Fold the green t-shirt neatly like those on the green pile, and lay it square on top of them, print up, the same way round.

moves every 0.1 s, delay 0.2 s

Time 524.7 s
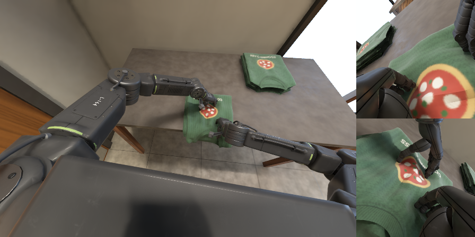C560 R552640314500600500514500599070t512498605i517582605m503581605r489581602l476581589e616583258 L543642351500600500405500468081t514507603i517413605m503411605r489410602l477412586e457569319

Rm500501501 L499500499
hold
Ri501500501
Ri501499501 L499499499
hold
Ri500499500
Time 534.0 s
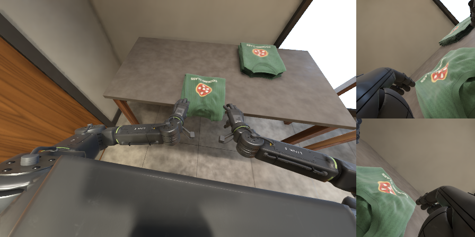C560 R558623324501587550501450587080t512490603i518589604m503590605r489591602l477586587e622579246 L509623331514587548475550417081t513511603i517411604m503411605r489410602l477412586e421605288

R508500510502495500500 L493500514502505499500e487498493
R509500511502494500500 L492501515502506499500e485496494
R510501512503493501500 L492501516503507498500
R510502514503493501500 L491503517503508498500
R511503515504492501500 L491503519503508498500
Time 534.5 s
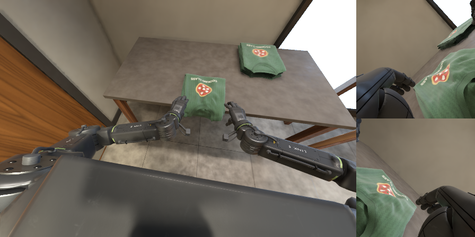C560 R560624328497586552496448586080t512490603i518589604m503590605r489591602l477586587e623577245 L507623336518585549470552420081t513511603i517411604m503411605r489410602l477412586e417604287

R511504516504492500500 L491503519503509498500
R510505516504491500500 L491504519503509498500
R510505516504491500500 L492506518503510498500
R510505516504490501500 L494507518503510498500
R509505516504490501500 L496507518503510498500
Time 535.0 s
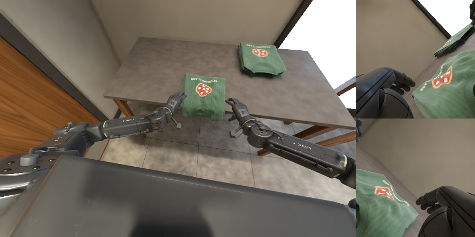C560 R565625335490583555486444581080t512490603i518589604m503590605r489591602l477586587e624575244 L504625345527583549461556427081t513511603i517411604m503411605r489410602l477412586e410599287

R508507515504490501500 L497507517503510498500
R508508514504491501500 L498508516504510498500
R507510513504492501500 L499510515504510497500
R505512514504492501500 L502512515503509497500
R503516514504493501500e484531499 L503516514503508497500
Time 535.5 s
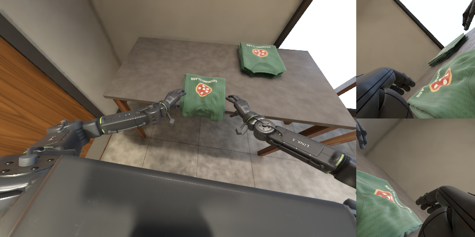C560 R569628343480579558475439575080t512490603i518589604m503590605r489591602l477586587e623577244 L503629353537579549452561437081t513511603i517411604m503411605r489410602l477412586e407596288

R502520513503494501500e487522508 L503519514503508497500
R501523511503495501500e492507519 L502521510503507497500
R500522509503495501500e496493528 L502521508503507498500
R499521506502495501500e497489528 L501522504
R499520502e497489527 L500522502501503499500
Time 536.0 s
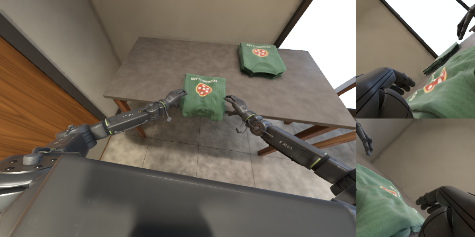C560 R570637349473576560469435569080t512490603i518589604m503590605r489591602l477586587e618586246 L504636359546575547447566446081t513511603i517411604m503411605r489410602l477412586e411601286

R500520501e496491524 L500521500
R500519500e494492524 L500520500
R499518501e493492525 L500520500
R500517500e493492524 L500519500
R500511498e495494516 L499512498
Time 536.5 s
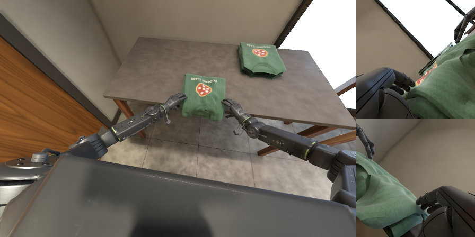C560 R570646350470574560467433567080t512490603i518589604m503590605r489591602l477586587e617582257 L505646360549574546446567449081t513511603i517411604m503411605r489410602l477412586e418610279

R500504495 L499505496m500500501
R498500491m500499500 L498501493
R497500489 L498500492i501500500r500501500
R496500489i500498501 L498500492m500503501
R496499490 L498500491
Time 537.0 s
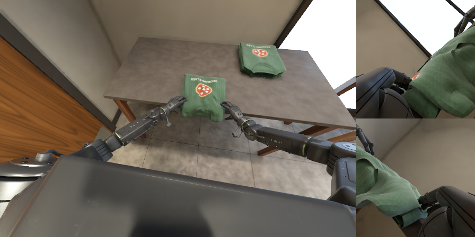C560 R569650349470575560467433567080t512490603i518590604m503590605r489591602l477586587e615580262 L505650359549574546446567449081t513510603i517410604m503408605r489409602l477412586e422614275

R497499491 L499500492i500501501
R498499492 L499499493m500504501
Ri500498501m500498500 Li500502500m500504500
R499500497 Li500502500
L500500499
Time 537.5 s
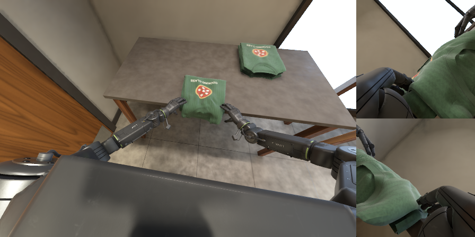C560 R568650345470575560467433567080t512489603i518590604m503590605r489591602l477586587e617580260 L504650356549574546446567449081t513510603i518410604m503409606r489410602l477412586e420614273

Li500502500
Ri500498501 Li500503501
Li500505502
Li500506502
Li500507502
Rm501499500 Li500507502
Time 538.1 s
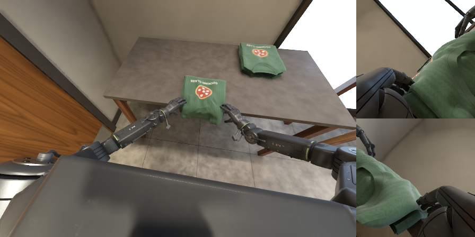C560 R568650345470575560467433567080t512489603i518589604m503589605r489591602l477586586e617580259 L505650356549574546446567449081t513510603i518412604m503411605r489410602l477412586e420614273

Li500508502
Li500508502
R499499500501500500500 Li500508502m501501501
R500499500503501501500 L499501499i500508502
R501498500504501502500
R501498500506502502500 Li500509501
R501498501507502503500m499500500 Lm499500500
R501498502508502503500m499501500
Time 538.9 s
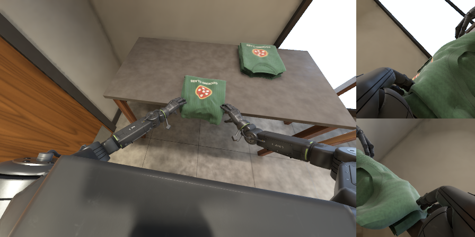C560 R569649345470573562468431565080t512489603i518589604m504589605r489591602l477587586e617580259 L505650356549574546446567449081t513511603i518415606m504411606r489410602l477412586e420614273

R502497502509503503500i500501500
R502497502509503504500 Li499508502m500499499
R502498502509503504500
R502498502510503504500
R501499502511503504500
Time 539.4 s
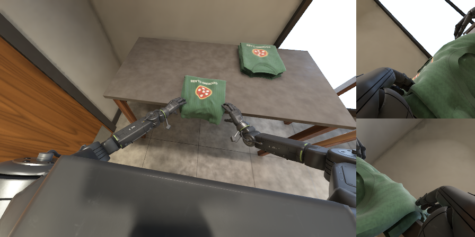C560 R569648346469563571474423558080t512489603i518588605m503590605r489591602l477587586e615584259 L505650356549574546446567449081t513511603i518416605m503411606r489410602l477412586e420614273

R500500503510503504500
R500501504509504504500
R497501506508504503500
R495500507508504503500
R492500508507504502500
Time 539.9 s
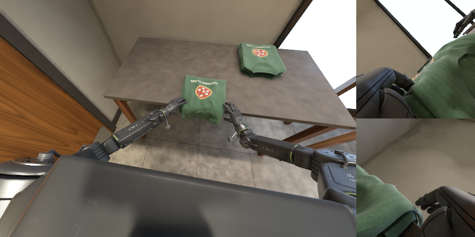C560 R570648348468550581482413546080t512489603i518588605m503590605r489591602l477587586e610589261 L505650356549574546446567449081t513511603i517416606m503410605r489410602l477412586e420614273

R491500509507504502500
R490500507506504502500
R488500505505503502500 Li500508501
R485499504504502501500
R484499503 Li500508502
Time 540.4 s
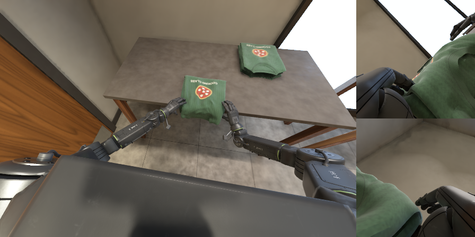C560 R567648352472539587488408537080t512489603i518588605m503590605r489591602l477587586e604595263 L505650356549574546446567449081t513511603i517416606m503410605r489410602l477412586e420614273

R484499502502501501500
R486498500502501501500
R490494498
R494490496 Li500508501
R497488494
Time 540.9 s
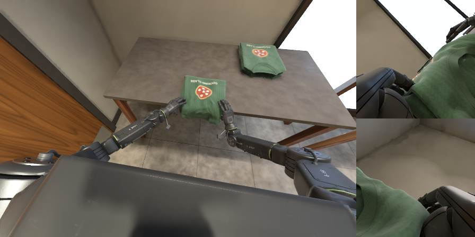C560 R561647353473535590490406534080t512489603i518588605m503590605r489591602l477587586e600598265 L505649356549574546446568449081t513511603i518416606m503410605r489410602l477412586e420614273

R497488493 Li500507501
R498489494
R499490496
R500491498 Li500508502
R500492498
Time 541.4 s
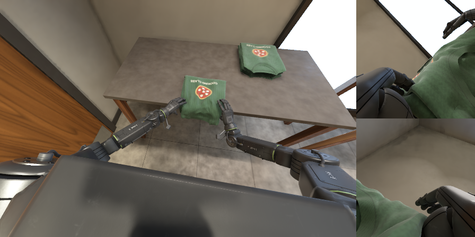C560 R559643351473535590490406533080t512489603i518588605m503590605r489591602l477587586e603596263 L505650356549574546446568449081t513511603i518416605m503410605r489410602l477412586e420614273

hold
R500497499
hold
hold
Li499508501
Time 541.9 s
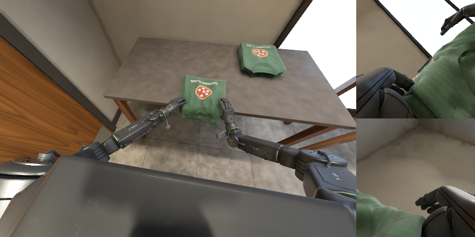C560 R559640351473535590490406533080t512489603i518588605m503590605r489591602l477587586e605595262 L505650356549574546446568449081t513511603i518416606m503410605r489410602l477412586e420614273

hold
Li499507501
R500500500
Li500508502
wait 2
R500500497t500508501i500497500m500496500r500496500l500497502
R501501495t500513501i500491500m500491500r500491500l500493504
R502503493t500514501i500489500m500488500r500489500l500490505
R502503493t500506500i500492499m500488500r500489500l500492503
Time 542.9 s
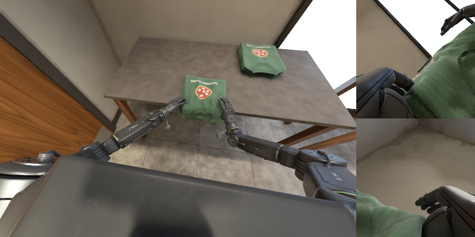C560 R560640351473534590490406533080t512491604i518586605m503589605r489589603l477586587e605595262 L505650356549574546446568449081t513511603i518416606m503410605r489410602l477412586e420614273

R501502495t500504500i500498499m500495500r500496500
Rm500500501r500496500l500498500
Rt500509500i500496500m500499500r500493500l500498500 Li500507501
Rt500501500i500498500m500497500r500499500l499502499
Rt500505500i500496500m500498499r500496500l499499499
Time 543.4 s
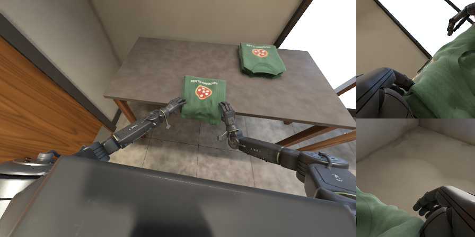C560 R560642348473534590490406533059t512504604i517575605m503576605r489576603l477573592e606595261 L505650356549574546446568449081t513511603i518416606m503410605r489410602l477412586e420614273

Rt500497500i500500501m500499500r500501500l499504499
Ri500501500
Rt500503500i500495500m500496500r500497500l500502499 Li499508502
R500501498t500511500i500489500m500490500r500490499l500495499
R501502497t500512500i500488500m500488500r500489499l500492499 Li499509502
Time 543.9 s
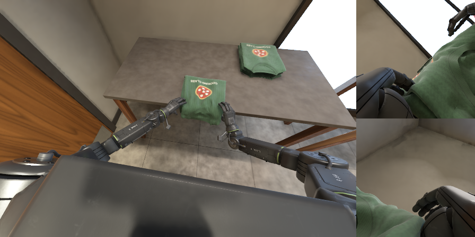C560 R560642348473534590490406533054t512506605i517573606m503574605r489573603l477572593e606595261 L505650356549574546446567449081t513511603i518416605m503410605r489410602l477412586e420614273

R501503495t500510500i500493500m500488500
R501503496t501507499i500496500m500498500r500495500l499495499 Li500508501
Rt502522493i500488497m500495498r500494500l500494500
R500501498t504534486i500480494m500491497r500494500l500493500
Rt504530486i500481494m500490497r500495500
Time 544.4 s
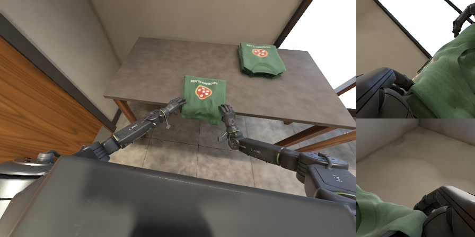C560 R561643347473534590490406533028t512519604i517560605m503560605r489561602l477563592e606596260 L505649356549574546446568449081t513511603i517416606m503410605r489410602l477412586e420614273

Rt502517493i499486496m500494499r500495500l500496500
Rt501510497i499488497r500495500l500496500
Rt500504499i499491498m500497500r500495500l500496500
Rt500501500i500492498r500496500l500496500
Rt500508497i499489497m500496499r500496500l500497500
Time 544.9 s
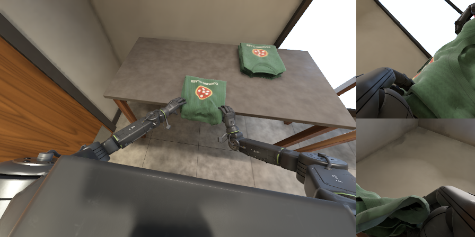C560 R561643347473534590490406533007t514534601i518554605m503554604r489553602l477554592e606596260 L505650356549574546446568449081t513511603i517416605m503410605r489410602l477412586e420614273

R499501498t501515494i499487496m501495499
R499502497i499487496
R500503496t501516494m500495499l500499500
R501503497t501516493i500486495m500495498
Ri500485495m500494498r501497499l500498500
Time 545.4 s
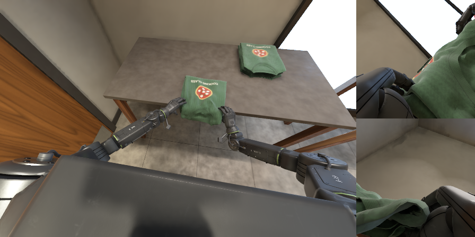C560 R561643347473534590490406533007t514533602i517553605m504552605r489549603l477550592e606596260 L505650356549574546446567449081t513511603i517416605m503410605r489410602l477412586e420614273

Rt501517493
hold
Ri499484495r500497499
Rm500494498r500496499l500499500
Rt501518492
Ri498483494m500493497
Rl500499500
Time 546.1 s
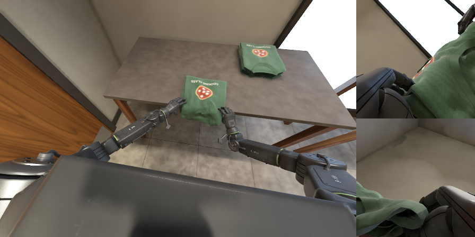C560 R561644346473534590490406533007t514533603i519553606m503552605r489548603l477547592e605596260 L505650356549574546446567449081t513511603i517416605m503410605r489410602l477412586e420614273

Rr500496499
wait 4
Lt500502499i499513503
Lt499510495i499515503
Lt499513494
Rt501519492 Lt499510495
hold
hold
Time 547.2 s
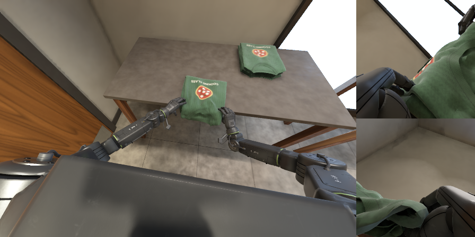C560 R561644346473534590490406533007t514532603i518553606m503551605r489547603l477546592e605596260 L505649356549574546446568449081t512519600i517418606m503410605r489410602l477412586e420614273

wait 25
Li500503500m500493499r500494498l498497498
Li502490496m500485495r498484493l497495496
Li502489496m500485495r498484493
Li502486494m500489496r498488493l498495497
Li501486493m500494498l498495497
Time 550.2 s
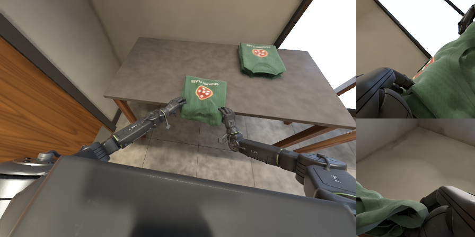C560 R561644346473534590490406533007t514533603i518553606m503551605r489547603l477546592e605596260 L505650356549574546446568449081t511524597i518414605m503403603r489403600l475411585e420614273

Li501487493m500495499l498495496
Li501491494m500496499l498495496
Lm500496499
hold
hold
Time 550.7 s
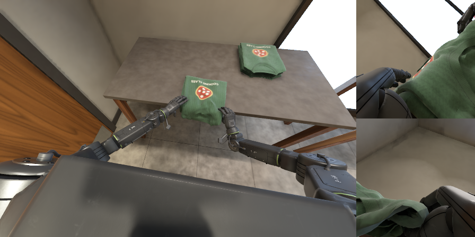C560 R561644346473534590490406533007t514533603i518553606m503551605r489547603l477546592e606596260 L504650356549574546446567449081t512524597i520394595m503389599r487391593l472404580e420614273

hold
hold
hold
L501499500
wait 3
L499499500502499498500
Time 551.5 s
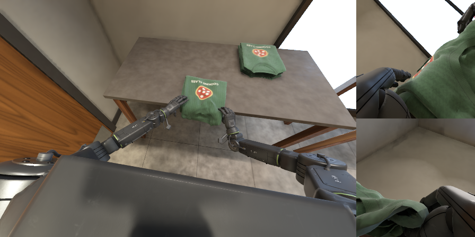C560 R561644346473534590490406533007t514533603i518553606m503551605r489547603l477546592e606596260 L505650356549574546446567449081t512524597i520394595m503387598r487391593l472403579e420614273

L498499501503498497500
L498500501505498495500
L497501501506497495500
L497502502506497494500e536520471
Re500499504 L497502502507496494500e539517473
L498503502507496493500
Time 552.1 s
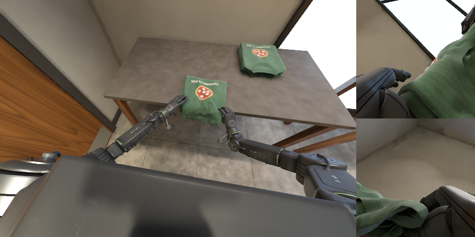C560 R561644346473534590490406533007t514533603i518553606m503551605r489547603l477546592e606596260 L504650357551569550451572451081t512524597i520394595m503387598r487391593l472403579e427618266

L499503502508495493500
L500502503508495493500
L501502503507495494500
L502501505506495494500
L504502505506496495500
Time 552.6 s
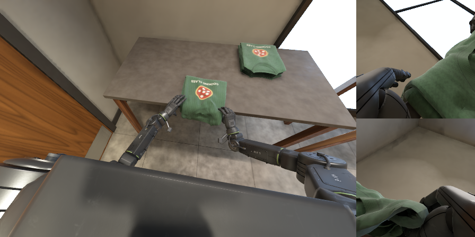C560 R561644346473534590490406533007t514532603i518553606m503551605r489547603l477546592e606596260 L504650358555558561461582457081t512524597i520394595m503387598r487391593l472403579e443624257

L506502506506496495500
L507502506507496495500
L508501506506495495500e522496510
Rt501519491 L509500506506495495500e519496511
L510500505505496496500e515496511
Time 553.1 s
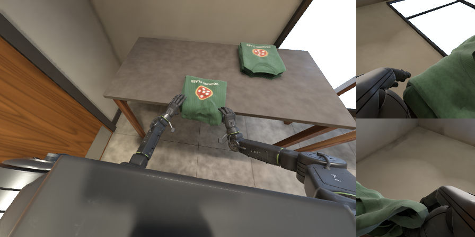C560 R561644346473534590490406533007t514532603i518553606m503551605r489547603l477546592e606596260 L506651361555547569471588464081t512524597i520393595m503387598r487391593l472403579e455624258

L511500504504496497500e513496510
L514499502503497498500e511496509
L516498500503498498500e509497508
L517498499502498498500e509497506
L515497498502498498500e508498504
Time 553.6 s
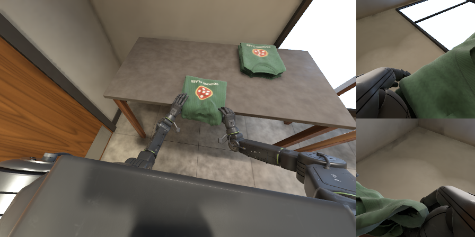C560 R561644346473534590490406533007t514533603i518553606m503551605r489547603l477546592e605596260 L510651364553538576478593469081t512524597i520393595m503387598r487391593l472403579e462622262

L511496498e505499502
L507493497e501500499
L503488498501500500500e496502496
L501484498e492503494
L500484496e490504493
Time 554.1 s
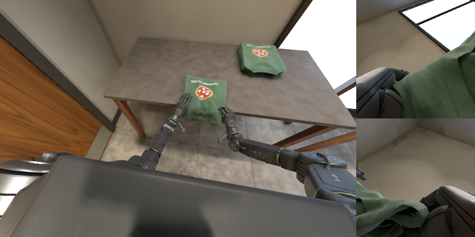C560 R561644346473534590490406533007t514533603i518553606m503551605r489547603l477546592e605596260 L516650363552535578481594471081t512524597i520393594m503387598r487391593l472403579e465622263

L500485494e490503491
L500487491e491503490
L498489491e491503490
L498490492e491503492
L498490494e492502494
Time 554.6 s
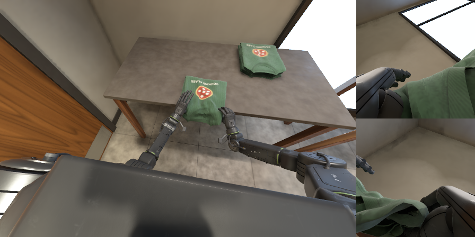C560 R561644346473534590490406533007t514533603i518553606m503551605r489547603l477546592e605596260 L517643362552535578481594471081t512524597i520393594m503387598r487391593l472403579e461623259

L499490496e493501497
L499491498e494501499
L499494498e496500500
Le498500501
hold
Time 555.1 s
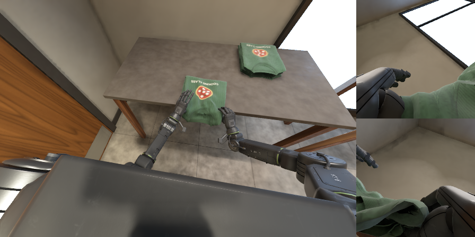C560 R561644346473534590490406533007t514533603i518553606m503551605r489547603l477546592e605596261 L517639359552534578481594472081t512524597i520393594m503387598r487391593l472403579e457624256

R499500499
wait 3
L497501495t501483507i498517509m500528507r503523509l505511508
L495503491t501482508i497520511m500525508r503525509l505514509e494502494
L494504487t501473508i498522509m500521504r502519506e491502491
L494504487t501494502i499508502r500506502l501504502e490502492
